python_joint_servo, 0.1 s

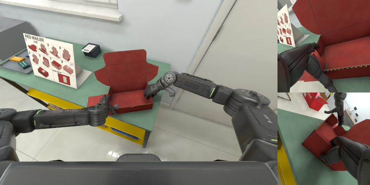R joints 61 37 -83 87 99 -52 -64, 491 -75 794, 10 3 -100, -15 99 1, 3, tips 13 36 101, 17 51 104, 4 52 104, -11 53 102, -23 53 92. L joints 52 55 -95 131 5 -78 126, 420 153 809, 21 -30 -93, -88 -47 -4, 81, tips 12 31 89, 18 -110 90, 3 -111 90, -11 -111 88, -26 -105 70. Torso joints 703. Base. Head 0 54. Camera 121 0 1364, 58 0 -81, 0 -100 0
right.servo_j([1.069, 0.654, -1.452, 1.515, 1.719, -0.902, -1.110])
right.gripper.move(0.003)
right.move_thumb(0.013, 0.036, 0.101)
right.move_index(0.017, 0.051, 0.104)
right.move_middle(0.004, 0.052, 0.104)
right.move_ring(-0.011, 0.053, 0.102)
right.move_little(-0.023, 0.053, 0.092)
left.servo_j([0.915, 0.961, -1.653, 2.282, 0.080, -1.358, 2.196])
left.gripper.move(0.081)
left.move_thumb(0.012, 0.031, 0.089)
left.move_index(0.018, -0.110, 0.090)
left.move_middle(0.003, -0.111, 0.090)
left.move_ring(-0.011, -0.111, 0.088)
left.move_little(-0.026, -0.105, 0.070)
torso.move(0.703)
base.move(0.000, 0.000, 0.000)
head.move(-0.001, 0.949)

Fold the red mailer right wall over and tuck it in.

right.servo_j([1.067, 0.645, -1.458, 1.499, 1.715, -0.908, -1.104])
right.gripper.move(0.000)
right.move_thumb(0.017, 0.061, 0.087)
right.move_index(0.017, 0.036, 0.098)
right.move_middle(0.003, 0.045, 0.102)
right.move_ring(-0.011, 0.049, 0.101)
right.move_little(-0.022, 0.050, 0.092)
left.servo_j([0.914, 0.963, -1.649, 2.282, 0.082, -1.360, 2.204])
left.move_thumb(0.013, 0.031, 0.089)
left.move_index(0.004, -0.118, 0.079)
left.move_middle(0.012, -0.096, 0.096)
torso.move(0.702)
head.move(-0.003, 0.948)
